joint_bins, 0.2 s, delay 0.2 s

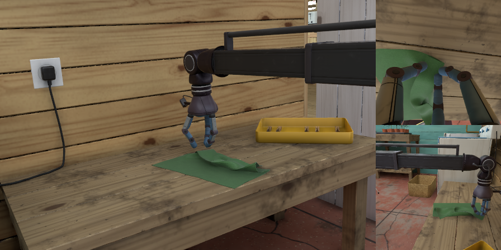R joints -48 276 276 -3 -88 116, 722 739 459, 5 -1 -100, 39 -92 3, 20, tips 0 -34 147, 8 5 146, -9 4 146. Torso joints 225. Camera -368 528 762, 95 23 -22, 22 -97 -6

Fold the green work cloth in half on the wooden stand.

128 128 128 128 128 128 36 128 128 128 128 128 128 128 128 128 127
